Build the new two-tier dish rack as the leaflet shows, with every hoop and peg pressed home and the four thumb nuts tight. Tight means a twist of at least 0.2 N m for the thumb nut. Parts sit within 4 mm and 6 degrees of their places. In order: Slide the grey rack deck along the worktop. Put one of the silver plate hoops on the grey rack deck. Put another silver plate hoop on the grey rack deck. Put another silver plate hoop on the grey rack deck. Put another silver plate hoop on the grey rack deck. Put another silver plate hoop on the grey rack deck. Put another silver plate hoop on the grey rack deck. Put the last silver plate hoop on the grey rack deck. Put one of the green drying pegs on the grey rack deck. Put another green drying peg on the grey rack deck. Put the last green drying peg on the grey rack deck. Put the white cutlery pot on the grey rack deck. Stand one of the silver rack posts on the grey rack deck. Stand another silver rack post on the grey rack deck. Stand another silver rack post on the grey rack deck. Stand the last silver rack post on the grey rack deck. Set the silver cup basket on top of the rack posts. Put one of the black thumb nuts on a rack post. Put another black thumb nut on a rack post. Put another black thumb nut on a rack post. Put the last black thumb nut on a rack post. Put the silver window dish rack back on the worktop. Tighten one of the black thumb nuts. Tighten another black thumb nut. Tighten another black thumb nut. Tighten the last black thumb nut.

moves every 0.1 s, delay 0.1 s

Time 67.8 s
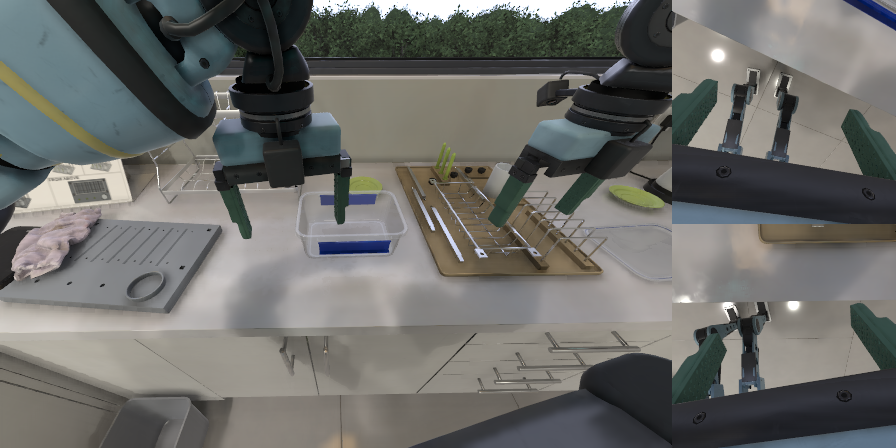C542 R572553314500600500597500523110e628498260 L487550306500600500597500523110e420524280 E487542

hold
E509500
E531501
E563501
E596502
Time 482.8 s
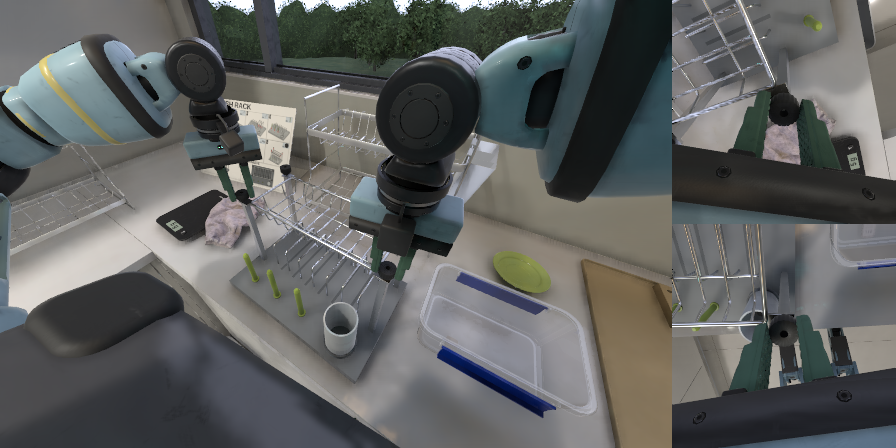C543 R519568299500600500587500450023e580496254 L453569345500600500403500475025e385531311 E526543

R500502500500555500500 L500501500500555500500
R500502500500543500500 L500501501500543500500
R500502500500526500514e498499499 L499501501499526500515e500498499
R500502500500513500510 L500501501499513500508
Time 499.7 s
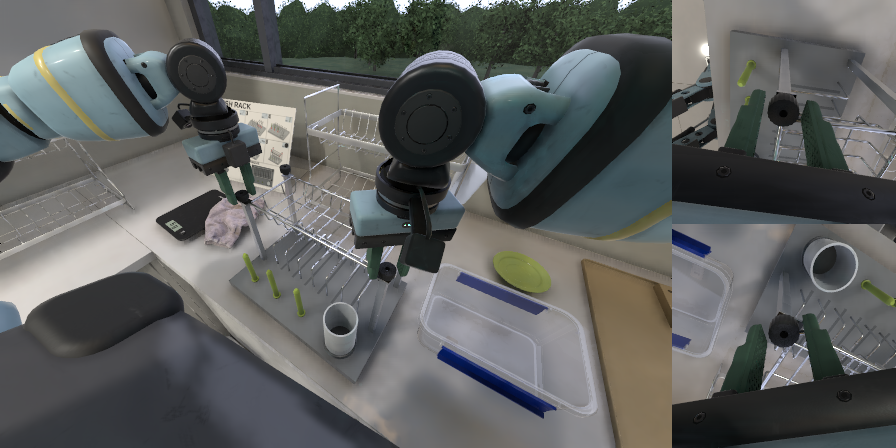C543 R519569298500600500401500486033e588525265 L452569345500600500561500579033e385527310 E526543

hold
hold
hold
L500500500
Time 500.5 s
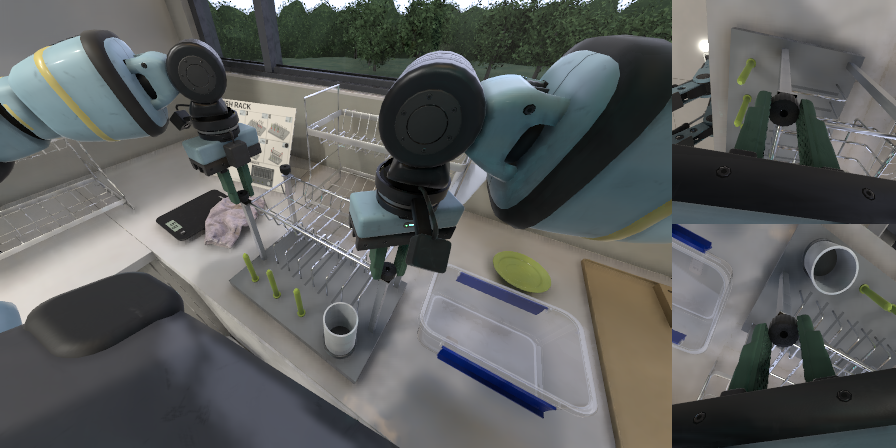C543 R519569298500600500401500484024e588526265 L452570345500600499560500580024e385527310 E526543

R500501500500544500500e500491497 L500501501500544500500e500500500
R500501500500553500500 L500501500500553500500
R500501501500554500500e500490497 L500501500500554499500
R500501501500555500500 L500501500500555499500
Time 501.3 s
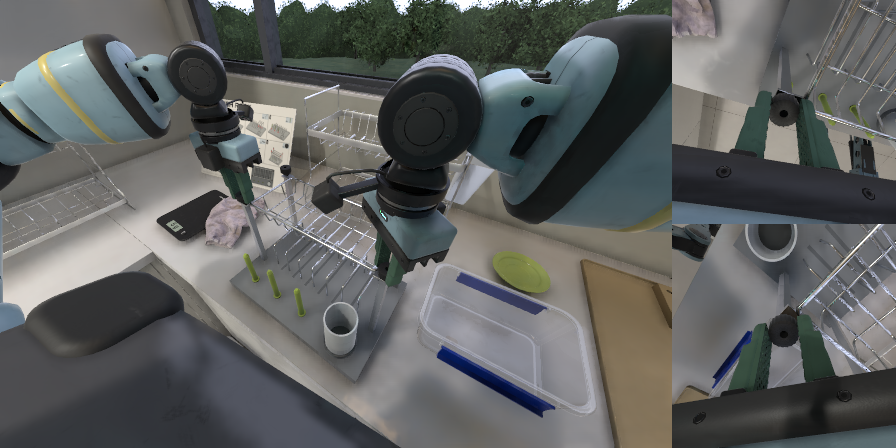C543 R519569299500600500478500597024e587518263 L453570345500600500584500446023e385529310 E526543

R500501500500555500500 L500502500500554500500
R500501501500555500500e497486495 L500502500500555500500e500501500
R501501501500555500500 L500501500500555500500
R500501500500555500500 L500502500499555500500
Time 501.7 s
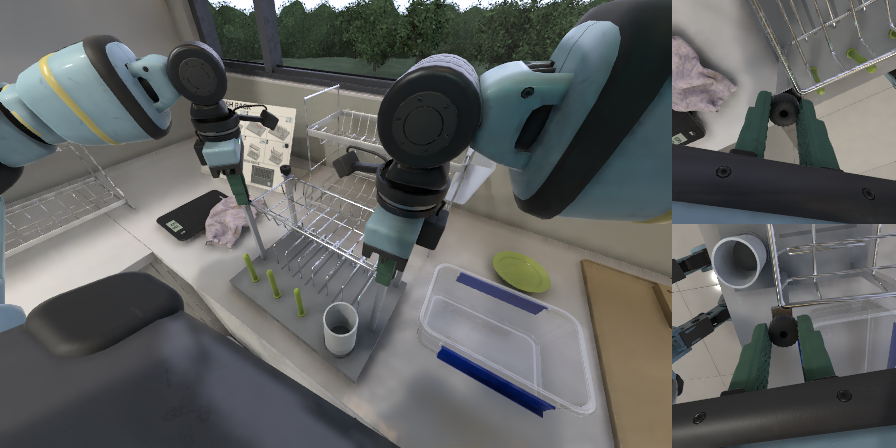C543 R519569299500600500557500582024e586512261 L453570345500600500516500401023e385530310 E526543

R500502500500554500500e495483493 L500502500499555500500
R500502501500554499500 L500502500500555500500
R500502501500553499500 L500502500500553500500e499500499
R500502501500545500500 L500502500499545500500
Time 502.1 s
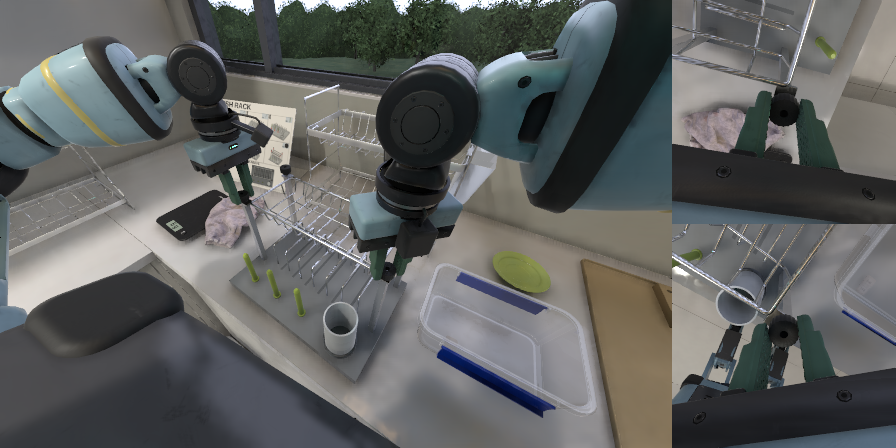C543 R519569299500600500599500513024e584505258 L453570345500600500437500422023e385531311 E526543

R500502501500537500500 L500502500499537500500
R500502501500534500500e494488495 L500501500499534500500
R500502501500533500500 L499501500499533500500
R500502501500533500500 L500501500499533500500
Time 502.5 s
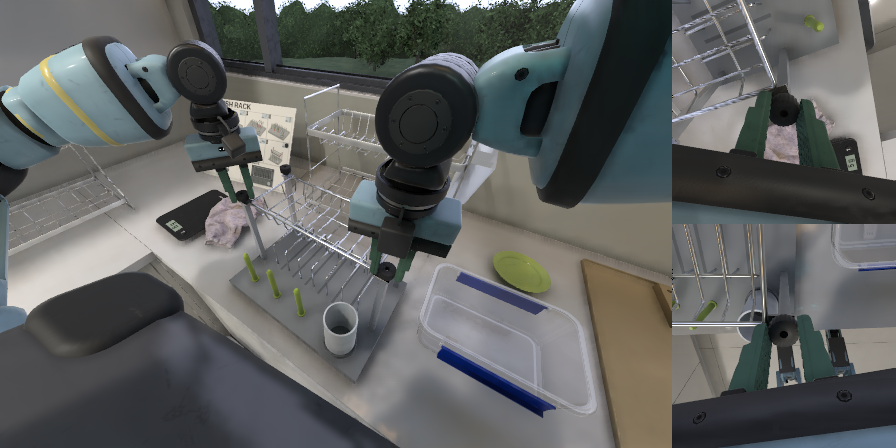C543 R519569298500600500590500457024e582500256 L453570345500600500405500468023e385531311 E526543

R500502500500533500500 L500502500499533500500
R500502501500533500500e492488494 L500502500500533500500
R500501501500532500500 L500502501500532500500
R500501500500526499500e497497499 L500502501500526500500e499498499
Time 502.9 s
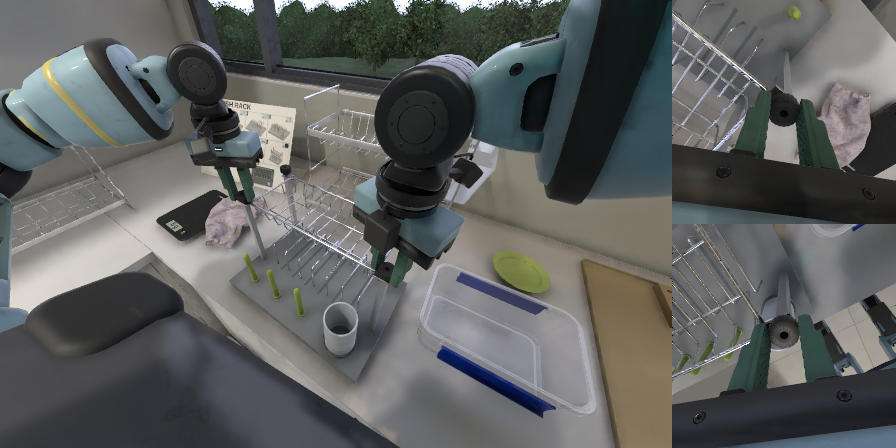C543 R519569299500600500559500419025e579496254 L452570345500600500401500516023e385532311 E526543

R500501500500517500500e503504502 L500501500500518500500
R500501501500508500500 L500501500500510500500
hold
hold
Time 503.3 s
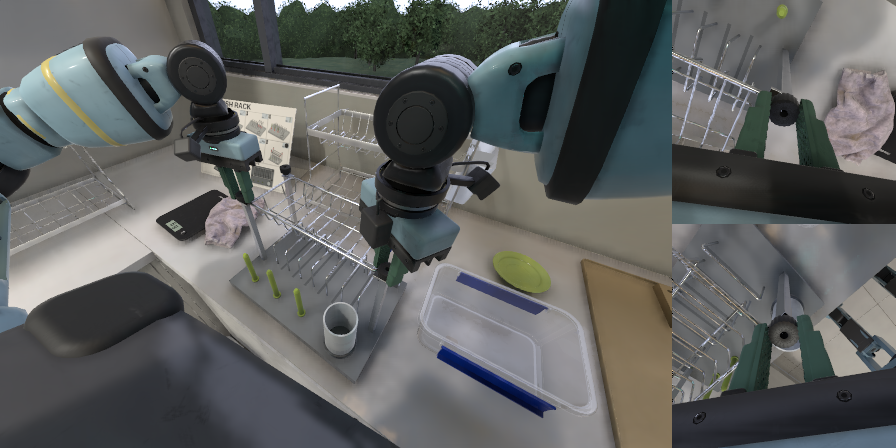C543 R519569298500600500540500409024e579495254 L452570345500600500407500536023e385531311 E526543

R500501501500515500500 L500501500500516500500
R500501501500528500500 L500501500500529500500
R499501501501524500500 L500501500500526500500
R499501501501515500500 L500501500500517500500
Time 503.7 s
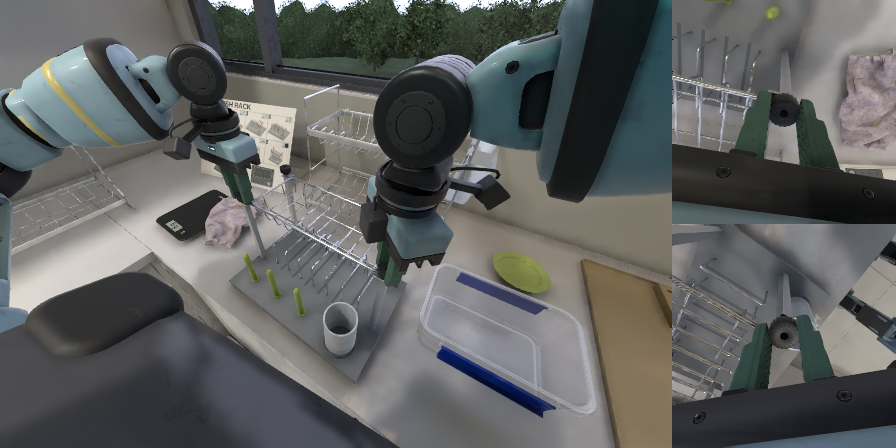C543 R519569298500600500517500401023e578494253 L452570345500600500418500558024e385532311 E526543

R499501501500508500500 L500501501500509500500
R499501501500504500500
hold
L500501501500502500500
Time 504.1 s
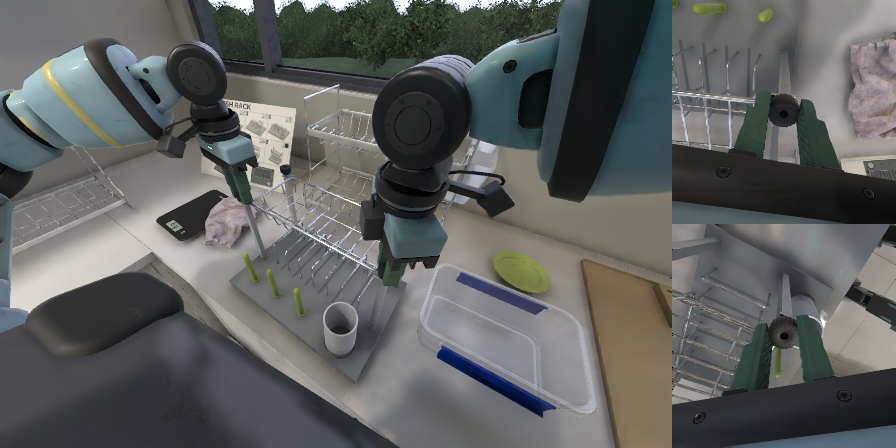C543 R519569298500600500508500400023e577493252 L452570345500600500425500566024e385532311 E526543

hold
hold
R499501501500516501500
R499501501500529501500
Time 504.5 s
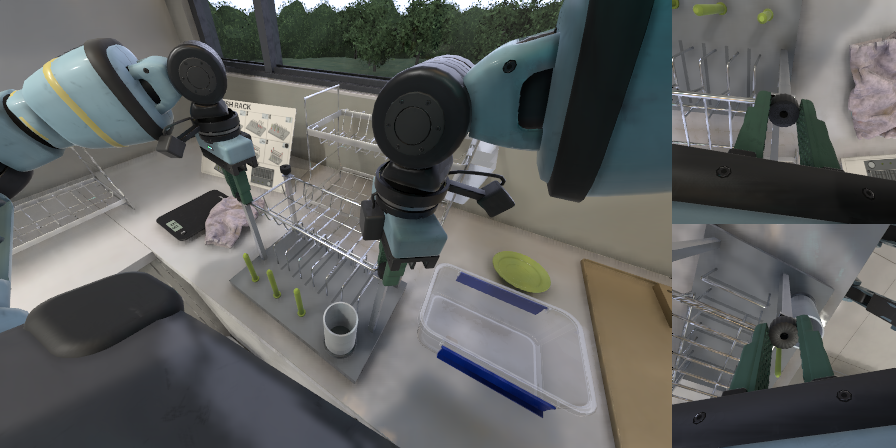C543 R519569298500600500505500400023e577493252 L452570345500600500425500566024e385532311 E526543

R499501501500525500500
R499501501500517500500
R500501501500509500500
hold
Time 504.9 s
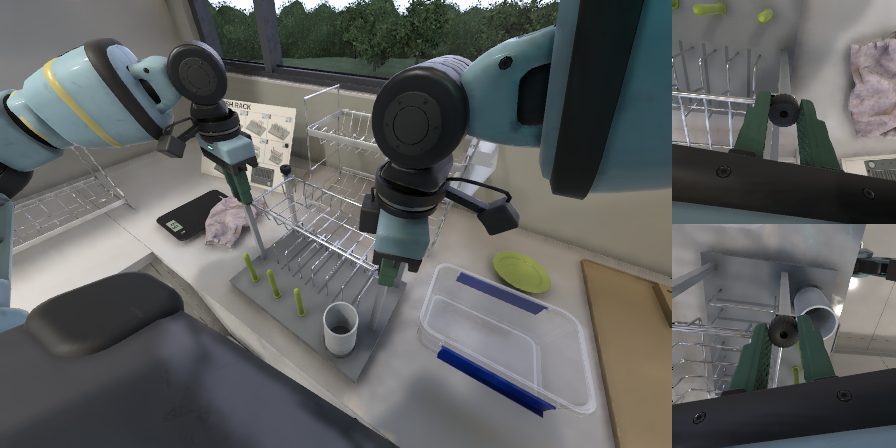C543 R519569298500600500474500404024e575490251 L452570345500600500425500566024e386532311 E526543

hold
R500501501500502500515 L500501500500501500515
R500501501500501500514 L500501500500501500514
hold
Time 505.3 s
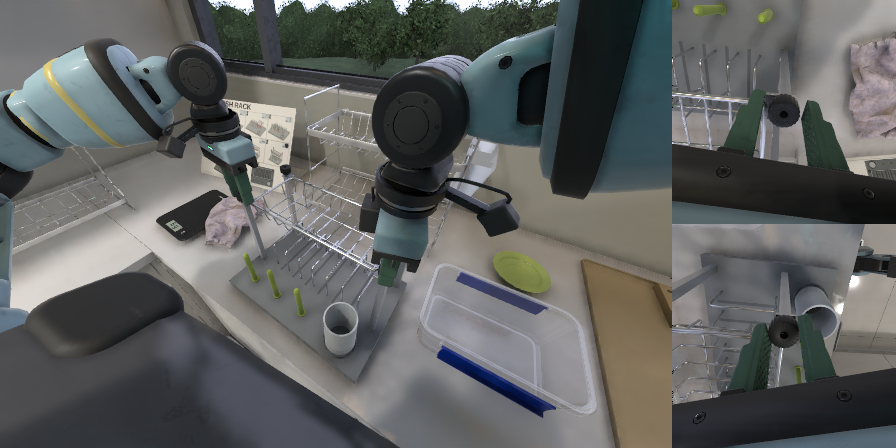C543 R519569298500600500472500404032e575490251 L452570345500600500425500567039e386532311 E526543

hold
hold
hold
hold
hold
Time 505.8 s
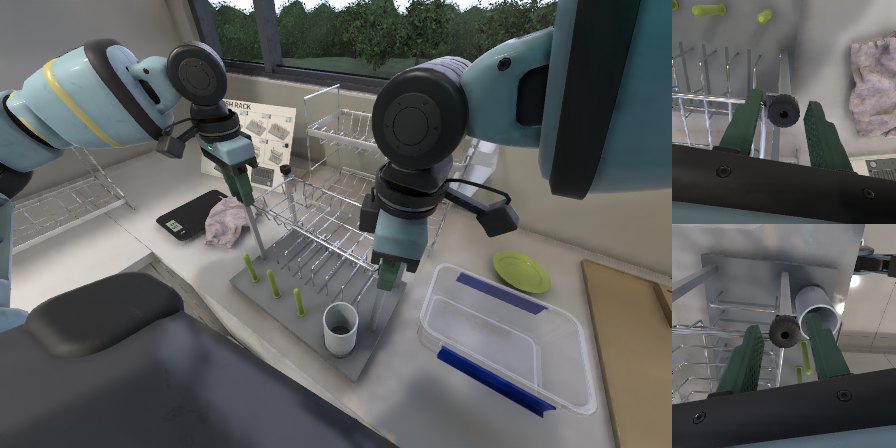C543 R519570299500600500472500404038e575490251 L452570345500600500426500567038e385532311 E526543

R501497501500476500500e505504502 L501496501500478500500
R501494501500452500500 L501493502500455500500
R502492502500445500500 L501492502500448500500e502494500
R502492503500444500500e513516508 L502492501500448500500e503493499
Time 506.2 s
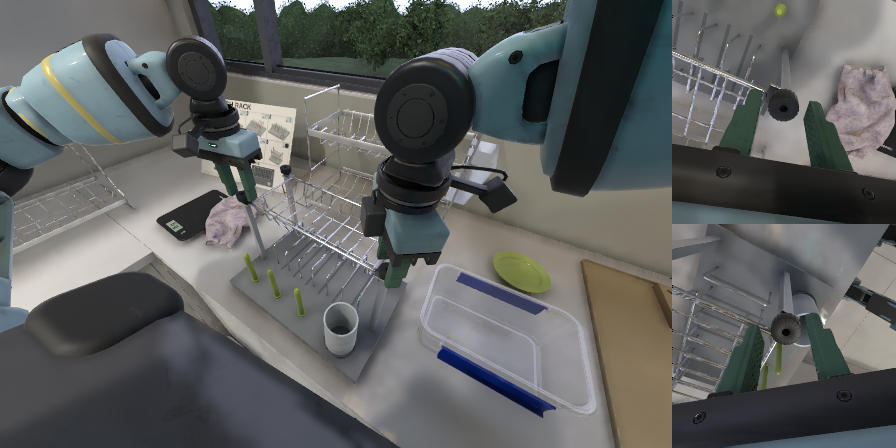C543 R519568299500600500518500402038e577493252 L453568345500600500404500529038e386532311 E526543

R502492503500443500500e510515507 L502491501500447500500e501493501
R502493503500444500500e509515507 L501491502500447500500e503494501
R505495507500445500500e509517508 L503493505500448500500e505495502
R509495512500445500500e508518508 L507494509500448500500e508493505
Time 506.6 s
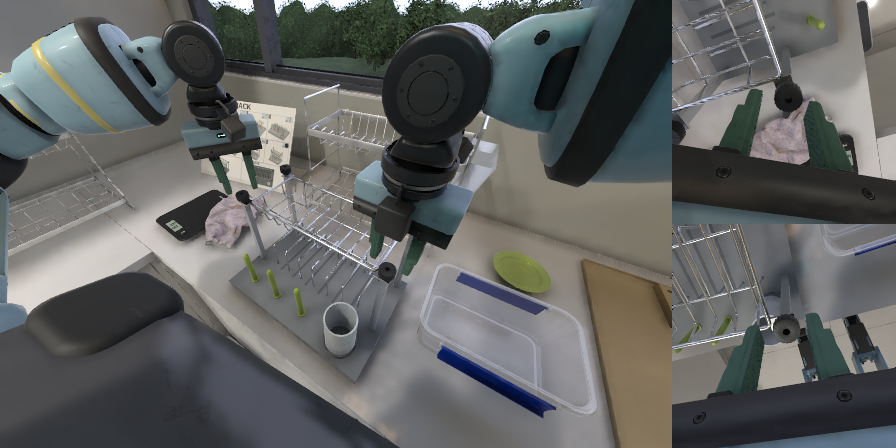C543 R521564300500600500587500450038e583500255 L453564346500600500413500451038e387529311 E526543

R510497514500447499500e507520509 L509496511500448500500e510492506
R510498514500448499500e506523510 L508497512500448500500e511493507
R509497514500448500500e504520509 L508497512500449500500e511493506
R508497513500448500500e502515507 L508498512499449500500e512493506
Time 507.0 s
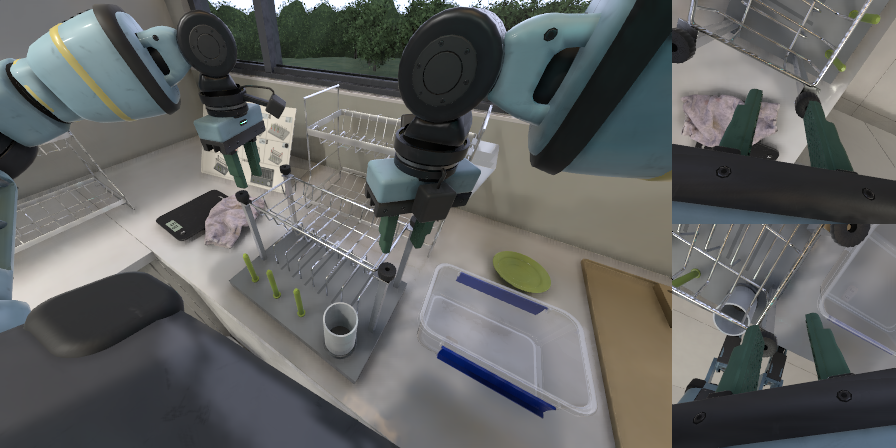C543 R525563306500600500596500529038e586509259 L457562351500600500474500403038e391525314 E526543

R508497513500448500500e501512506 L508497513500449500500e513492506
R508498512500448500500e500512505 L508497513500449501500e513493507
R509498513500448499500e500511505 L509498513500449500500e512493505
R509498513500449499500e499510505 L510498513500450500500e513492505
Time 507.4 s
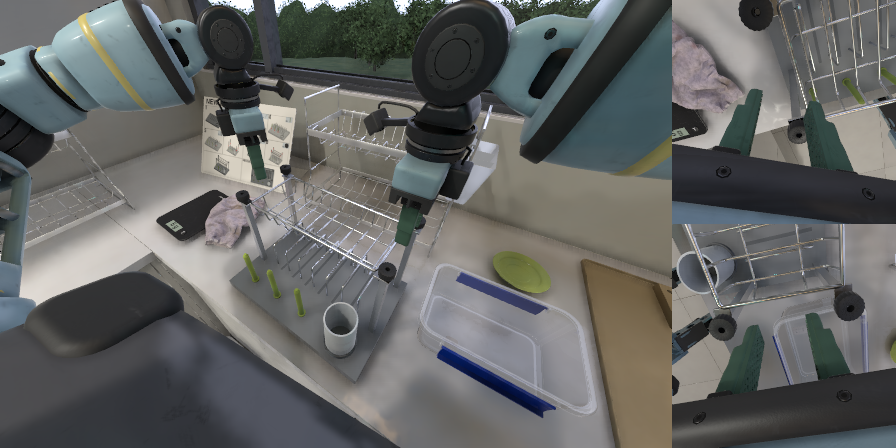C543 R529561313500600500537500593038e587516262 L461561357500600499558499419038e398522317 E526543

R509498513500449500500e499509504 L509497513500449500500e512492504
R509497513500448500500e499507503 L509497512501449500500e512493504
R509498512500448500500e498508504 L509497512500449500500e514493505
R507497510501447500500e498507503 L508497511500449500500e513493504
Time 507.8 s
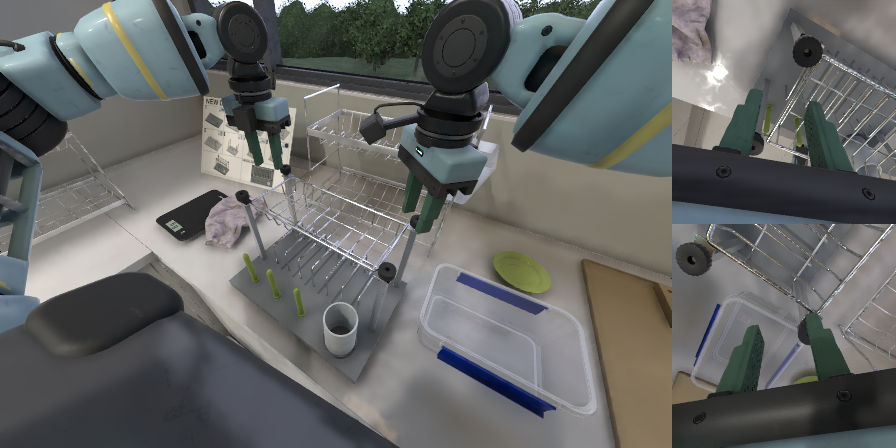C543 R533560319500600500460500592038e586520264 L465560363500600499599500483038e404518319 E526543

R506498508500446500500e498506503 L508498510500448500500e511494503
R505499507500446500500e498505503 L507499509500448500500e511494503
R504499507500446500500e498504502 L506499508500448500500e509493501
R505499507500446500500e498505503 L504500506500448501500e508494501
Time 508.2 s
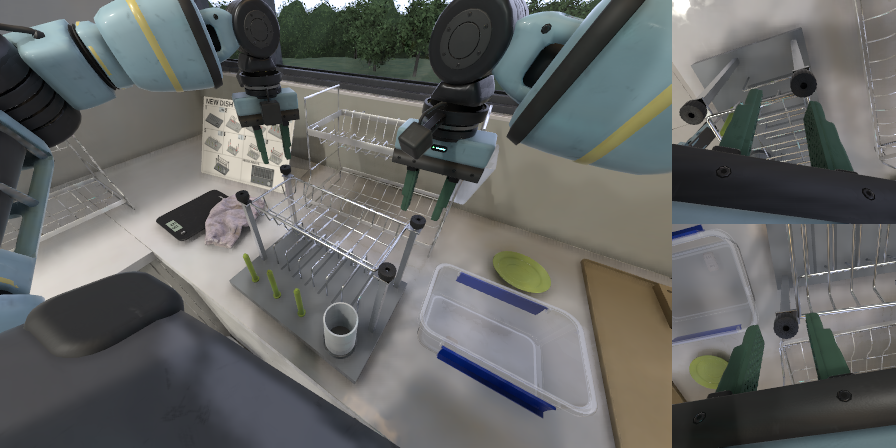C543 R535559322500600500409500542038e585522265 L468559367500600499586500551038e407516320 E526543

R504498507501446500500e498505502 L504498506501449501500e508494501
R503499505501461500500e498503501 L505498506501448500500e508493500
R501501502500483500500 L505498506500447500500e508494500
L503499505500461500500e506496500
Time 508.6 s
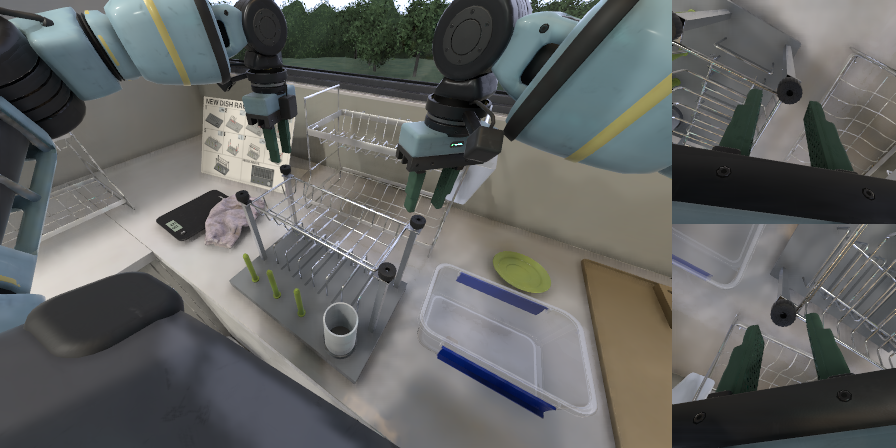C543 R537559324500600500402500478038e584524266 L470559369500600500523500597038e411513320 E526543

L501499503501483500500
L500500500500496500500
hold
hold
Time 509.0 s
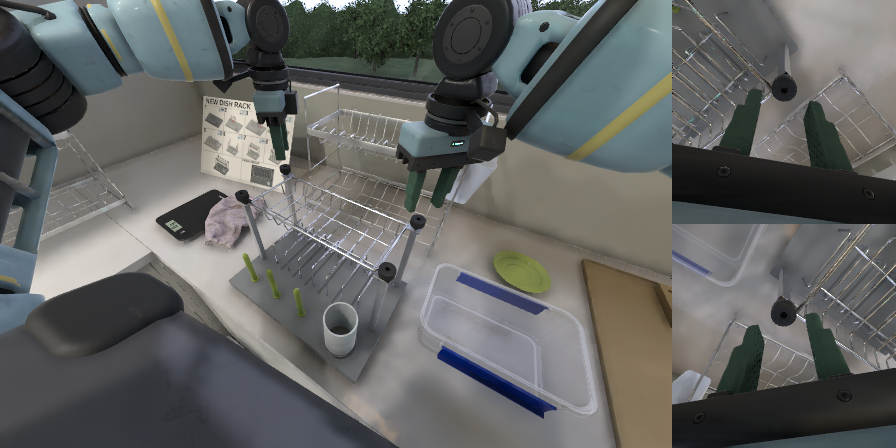C543 R537559324500600500403500477038e584524266 L471558370500600500498500600038e413511320 E526543

hold
hold
R500500500500499500500 L500501500500499500500
R500503500500495500500 L500503500500495500500
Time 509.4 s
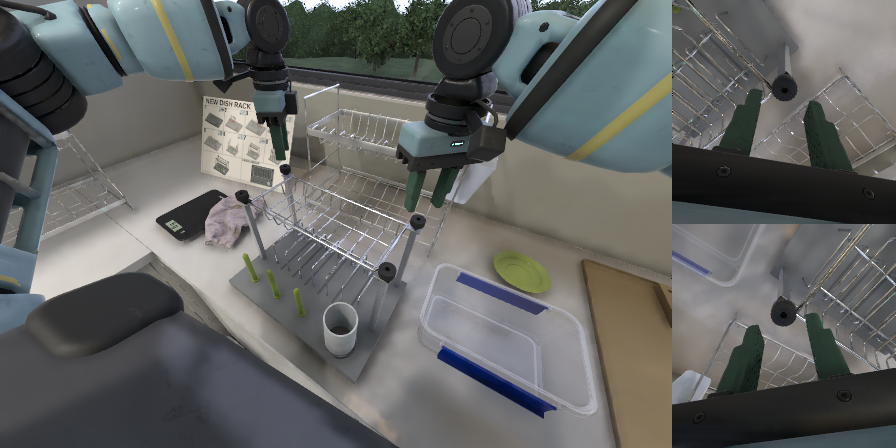C543 R537559324500600500403500477038e584524266 L471558370500600500498500600038e413512320 E526543

R501506500500491500500 L500506500500490500500
R501508500500488500500 L500509500500486500500
R501510500500486500500 L500511500500484500500
R500511500500486500500 L500511500501485500500
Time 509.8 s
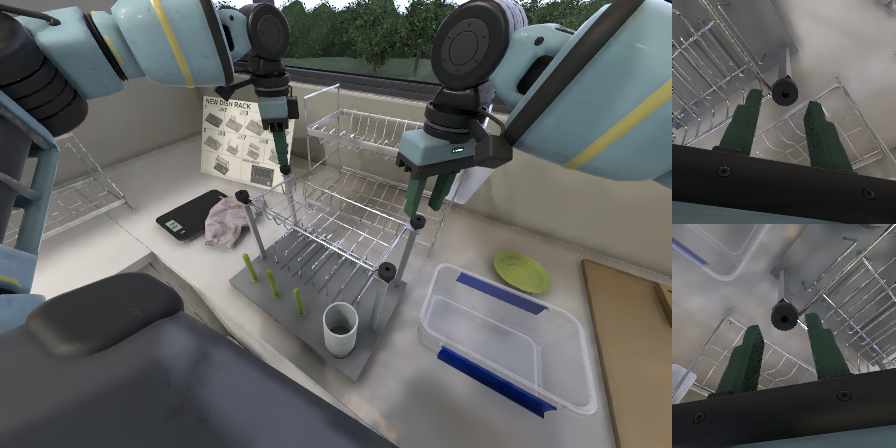C543 R537562324500600500407500463038e585525266 L471561370500600500481500598038e412512320 E526543

R500511500500489500500 L500511501501487500500
R500511500500494500500 L500513501500491500500
R500512500 L500514500
R500508501 L500509500
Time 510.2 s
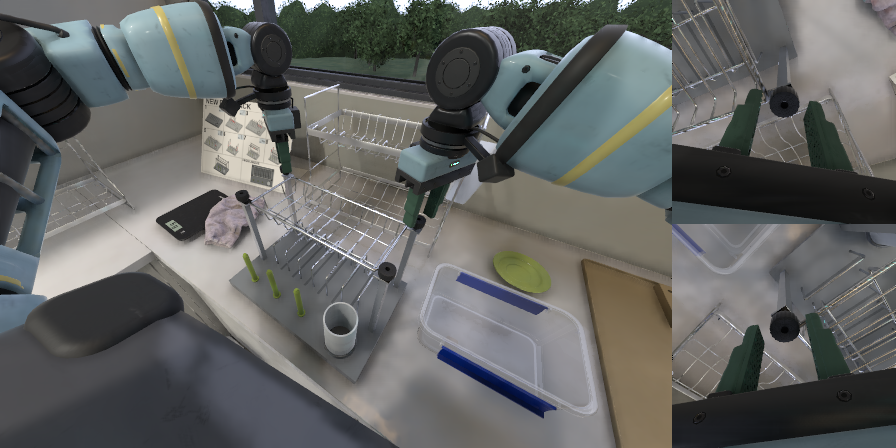C543 R537567324500600500413500450038e586530267 L471567370500600500465500594038e412515321 E526543

R500503500 L500503500
hold
R500500500500500500462 L500500500500500499462
hold
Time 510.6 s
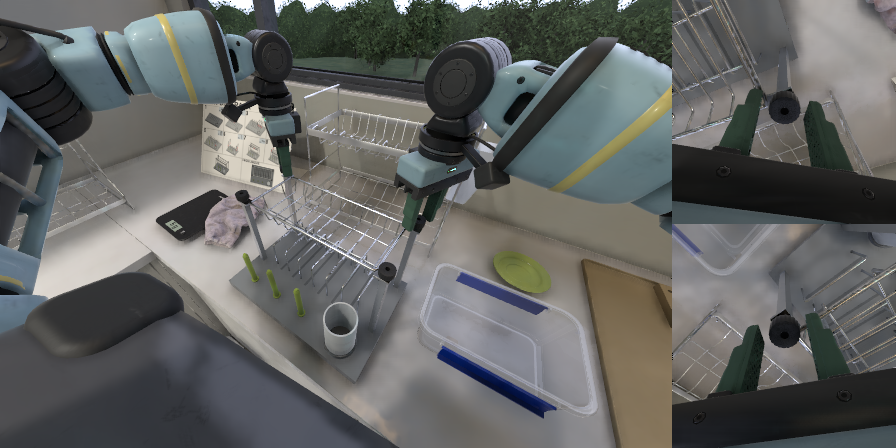C543 R537568324500600500413500450038e586530267 L471568370500600500465500594037e411515321 E526543

L500500500500500500500
hold
hold
hold
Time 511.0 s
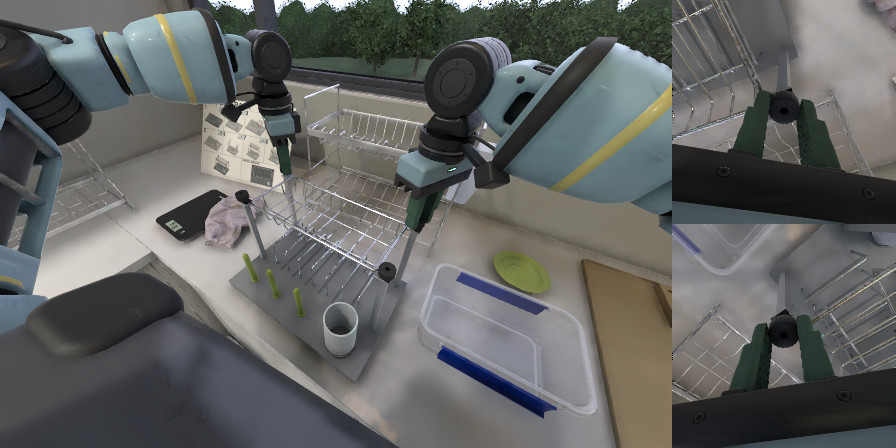C543 R537568324500600500413500450024e586530267 L471568370500600500465500594025e411515321 E526543

hold
hold
R500500500500523500500e500485496 L500501500500524500500e500500500
R500501500500547500500 L500501500500548500500
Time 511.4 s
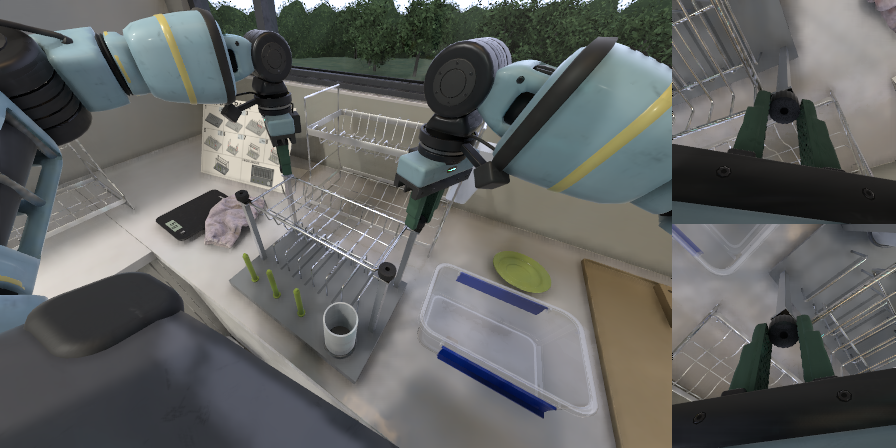C543 R537568324500600500411500455024e586530267 L471568370500600500470500595025e411515321 E526543

R500501500500556500500e500489497 L499501500500556500500
R500501500500558500500 L499501501500557500500e499504501
R500501500500558500500 L500502501500558500500
R500501500500558500500 L500502501501558500500
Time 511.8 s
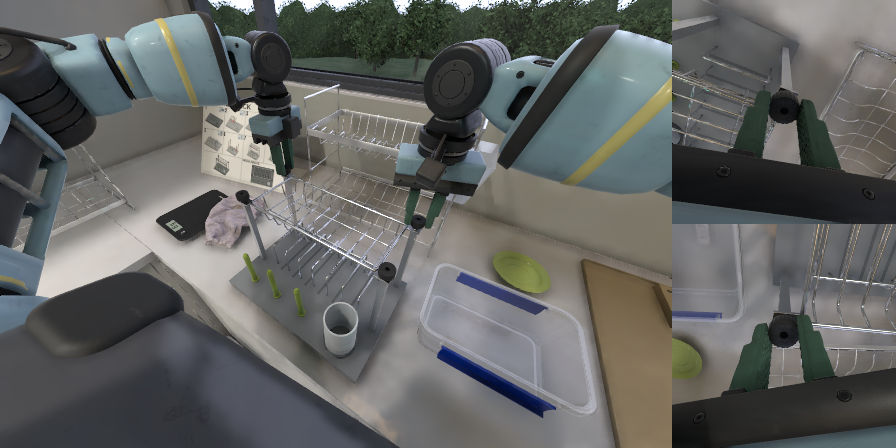C543 R537568324500600500412500548024e586524266 L471568371501600500561500579025e411518322 E526543

R500501501500559500500e499494498 L500502501501558500500e499506502
R500501501500559500500 L500502501501559500500
R500501501500558500500e499493498 L500502501501559500500e500504502
R500501501500558500500 L500502501500558500500
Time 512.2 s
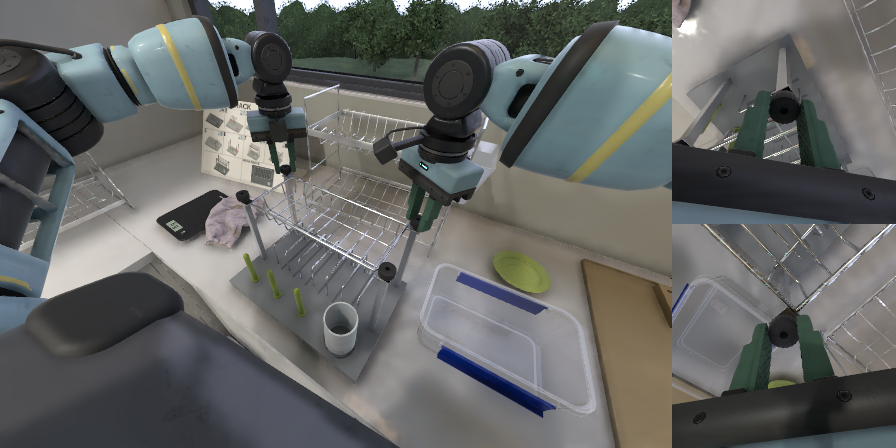C543 R537568324500600500472500596024e586522265 L471568371500600500599500512025e411520323 E526543

R500501500500559500500e499493499 L500502501500558500500
R500501500500558500500 L500502501501558500500
R500501500500555500500 L500502501501556500500e499504501
R500501501500553500500 L500502501500553500500
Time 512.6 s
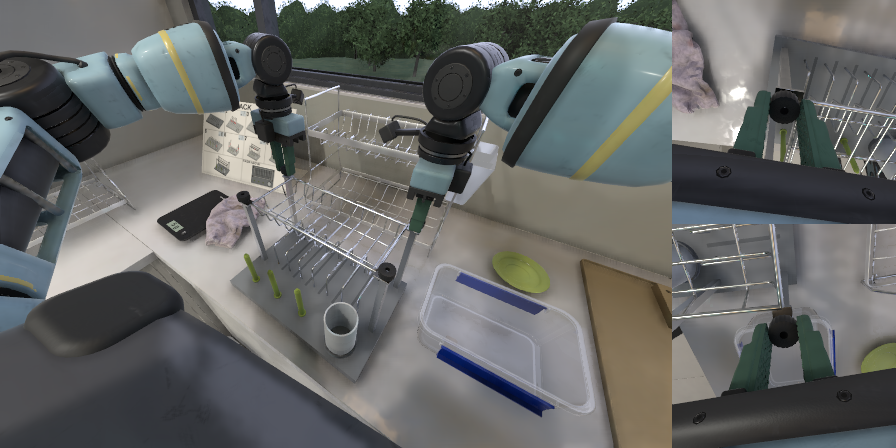C543 R537569324500600500556500583024e585520265 L471569371500600500572500431025e410522324 E526543

R500501501500553500500 L501502500500553500500
R500502501500556500500e498492498 L501502500500556500500e499503500
R500502500500557499500 L501502500500557500500
R500502500500556499500 L500503500500557500500e499502500
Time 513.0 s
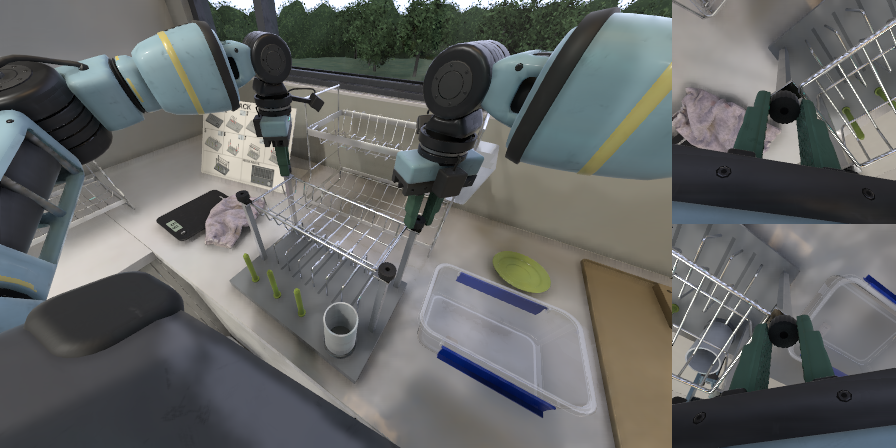C543 R537569324500600500599500513024e585517264 L471569370500600500497500400025e410523324 E526543

R500502500500556500500 L500503501500556500500
R501502500500556500500e497490497 L500502501500556500500
R501502501500556500500 L500502501500556500500
R500502501500557500500e495489497 L500502500500557500500e499504500
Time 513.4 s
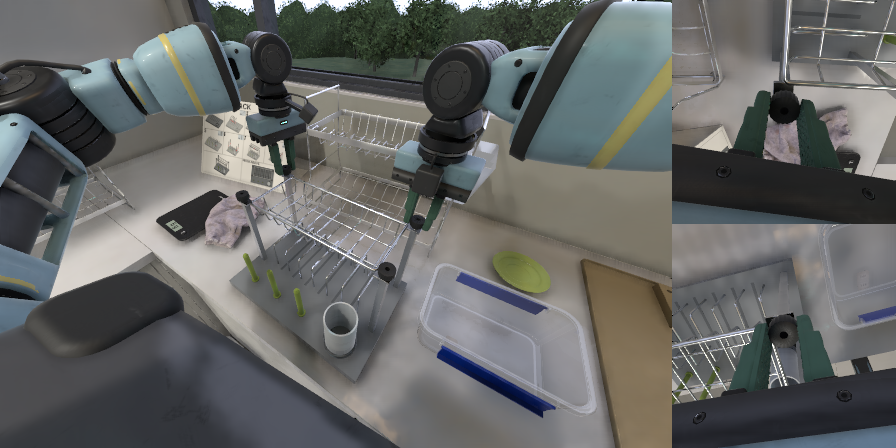C543 R537569324500600500575500434024e583513263 L471569371500600500422500437025e410525324 E526543

R500502500500558500500 L500502500500558500500
R500502500500559500500e493488497 L500502500500559500500e497503501
R500502500500551500500 L500502500500550500500
R500502501500533500500 L500502500500533500500
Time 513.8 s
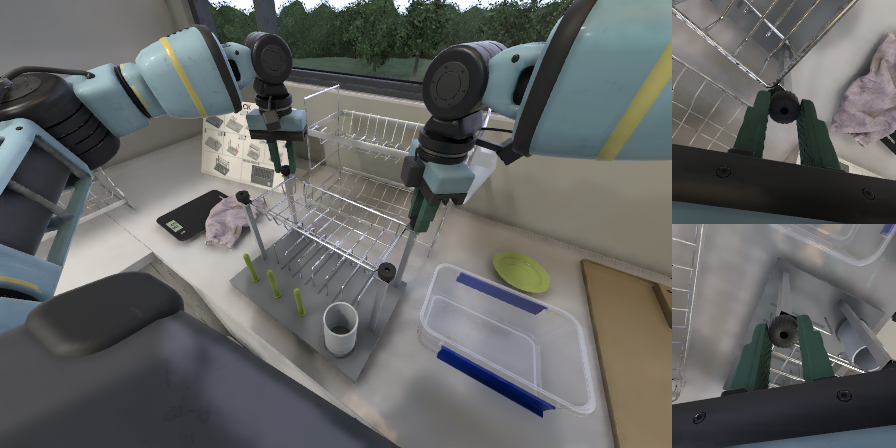C543 R537569324500600500497500400024e581508261 L471569371500600500402500519025e410526325 E526543

R500502501500516500515 L499502500500517500515
R500502501500506500509 L499502500500506499508
L500501500500501499500
R500499500500500500500
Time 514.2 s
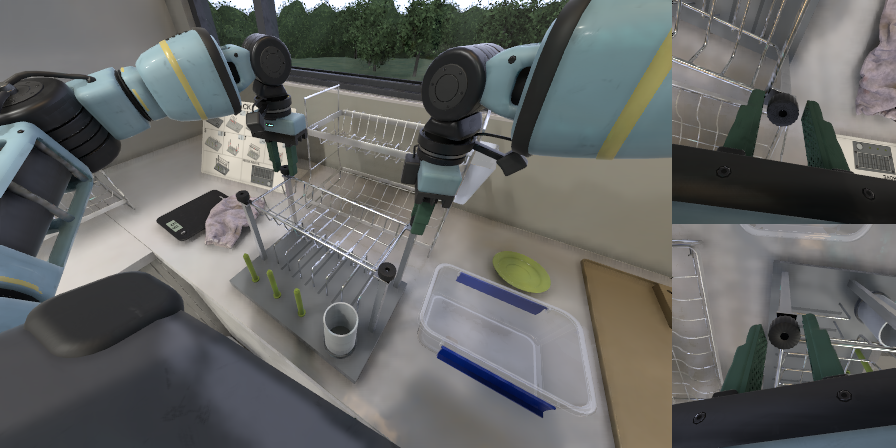C543 R537569324500600500474500403033e580506261 L470569370501600500409500541033e410527325 E526543

R500499499500489500500 L501500500500489500500
R500499500500467500500e503505502 L500500500500467500500e502495498
R501500500500450500500 L500500500500450500500
R500500500500443500500e506511503 L500499500500443500500
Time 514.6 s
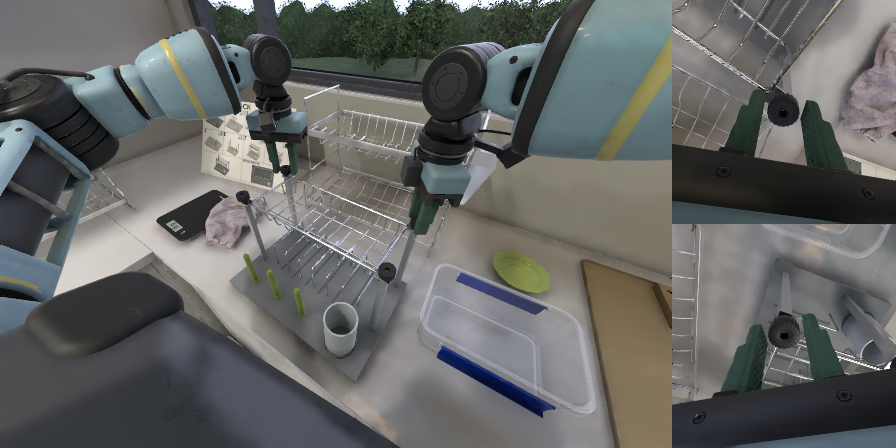C543 R537569324500600500507500400033e581508261 L470569370500600500400500509033e410527324 E526543

R500501500500442500500 L500500500500443500500
R500500500500443500500e504510503 L500500500500443500500e501494500
R500500500500444500500 L500500500500443500500
R500500500500443500500 L500500500500443500500
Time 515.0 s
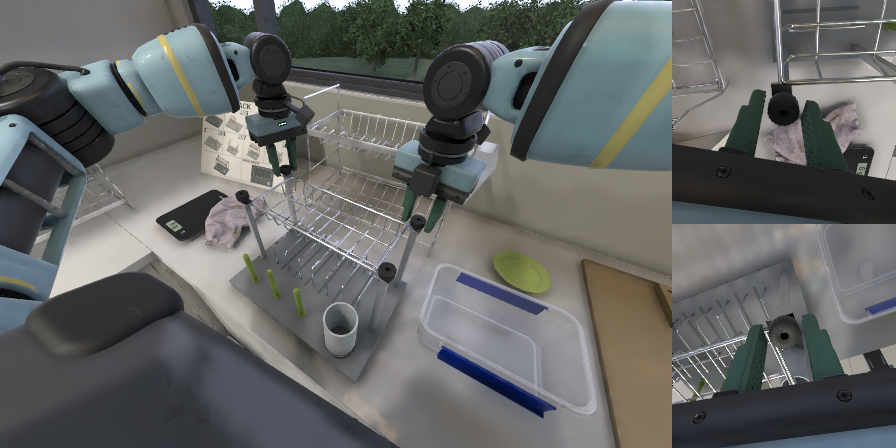C543 R537569324500600500581500442033e583512262 L471569370500600501429501429033e410525324 E526543

R500501500500442500500e502509503 L500501501499442500500e501497500
R500500500500442499500 L500500501499442500500
R500500500500442499500 L500500500500442500500e500494498
R500501500499442500500e501509503 L500501500500442500500
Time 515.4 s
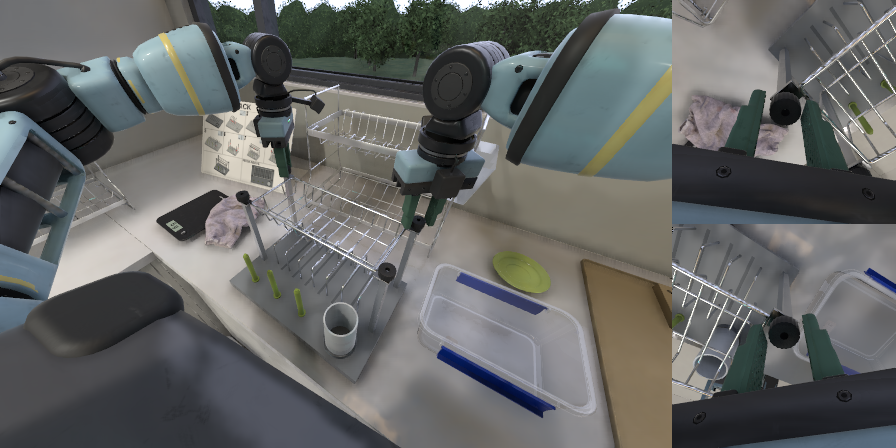C543 R537569324500600500593500537033e585518264 L471569371500600500521500402033e410523323 E526543

R500500500500442500500 L501499500500442500500
R500499500500441500500e501506502 L501499500500441500500
R500501500500441500500 L500502500500441500500
R500499501500442500500 L500500500500442500500
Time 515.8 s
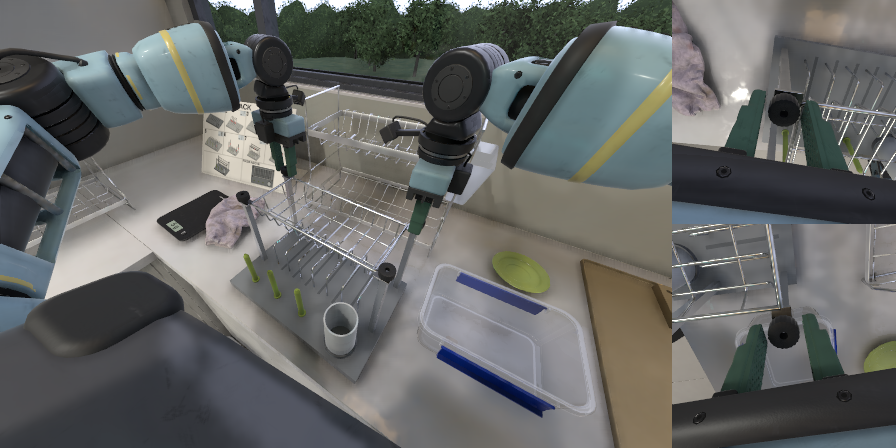C543 R537569324500600500539500592033e586521265 L471570371500600500584500446033e410522323 E526543

R500500500500442500500e500505502 L500499500500442499500e500494498
R500501500500442500500 L500500500500442499500
R500500499500441500500 L500499499500441500500
R499500500500441500500e500505501 L500500500500441500500e501494498
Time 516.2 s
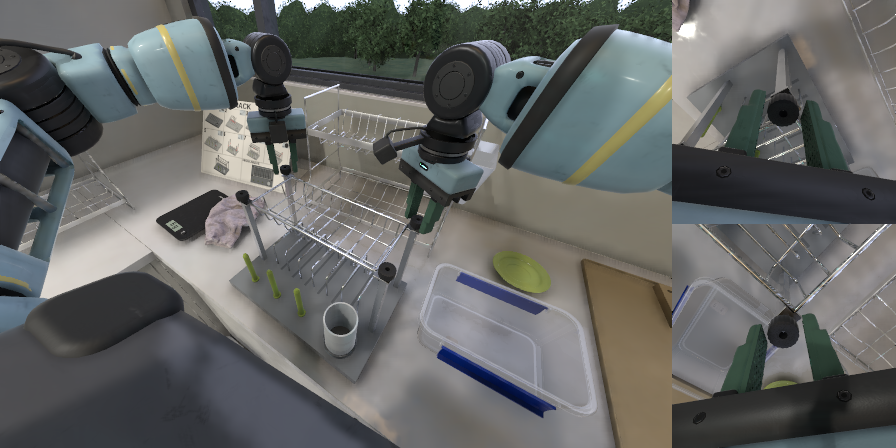C543 R537569324500600500453500588033e586523265 L471569371500600500595500532033e410520323 E526543

R500501500500442500500 L501500500500442500500
R500500500500443500500e501504500 L500500500500443500500
R500500500500444500500 L499500500500444500500
R500500500500443500500 L500500500500443499500e501493498
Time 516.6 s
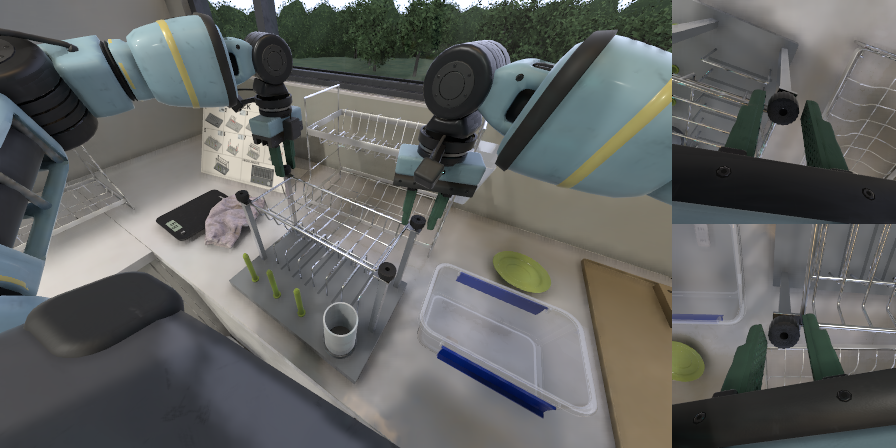C543 R537569324500600500402500519033e586526266 L471569371500600500535500594033e411517322 E526543

R500501500500446500500 L500501500500446499500
R500500500500462500500 L500499500500462500500
R500500500500480500467e500500500 L500500500500480500467
R500500500500492500500 L500500500500492500500
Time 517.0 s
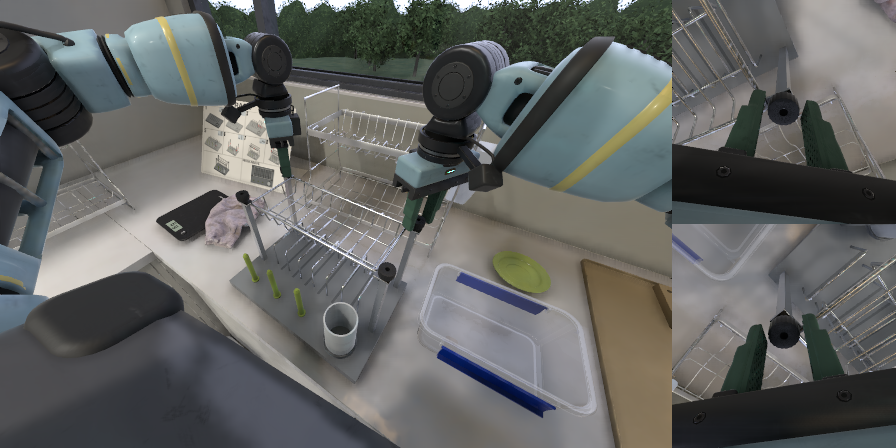C543 R537569324500600500411500454031e586528267 L471569371500600500469500595032e411515321 E526543

hold
hold
R500500500500500500500 L500500500500500500500
hold
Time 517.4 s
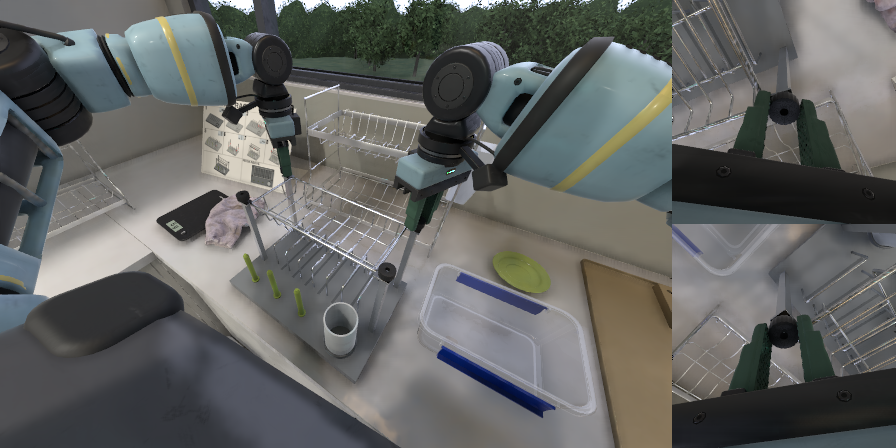C543 R537569324500600500413500450024e586528267 L471569371500600500465500594025e411515321 E526543

hold
hold
hold
R500500500500525500500 L500501500500525500500
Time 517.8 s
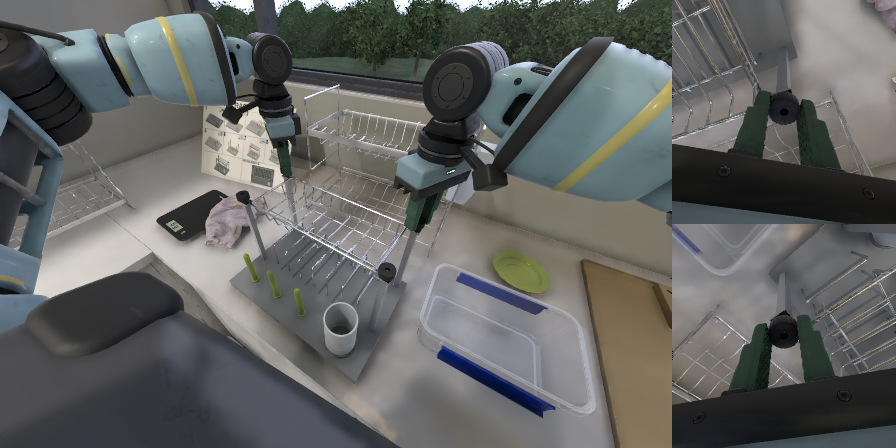C543 R537569324500600500413500450024e586528267 L471569371500600500465500594025e411515321 E526543

R501500500500550500500e501495499 L500501500500550500500e499505502
R501501500500558500500 L500502500500558500500
R500501500500558500500e500494498 L500502500500558500500e500505502
R500501500500558500500 L500502500500558501500
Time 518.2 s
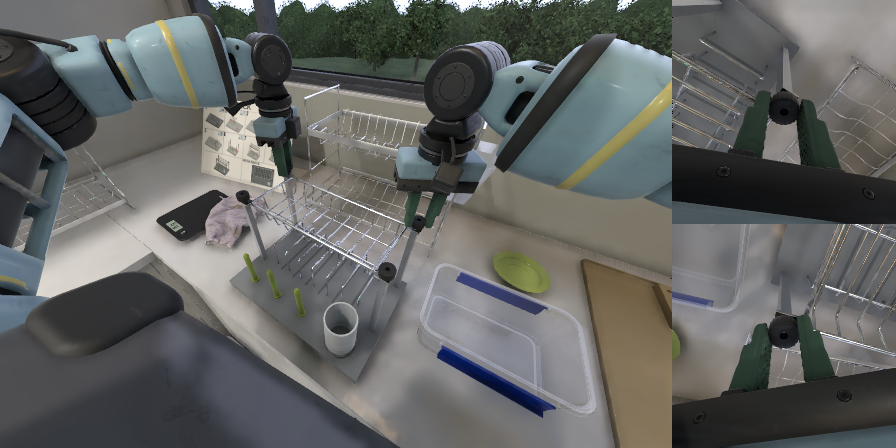C543 R537569324500600500402500519024e586527266 L471569371501600500534500594025e411517322 E526543

R500501500500558500500 L500502500500559501500
R500501501500558500500e499494499 L499502500500559500500e499506502
R500501501500559500500 L499502501500558500500
R500501500500559500500e499492498 L499502501500558500500e499505501
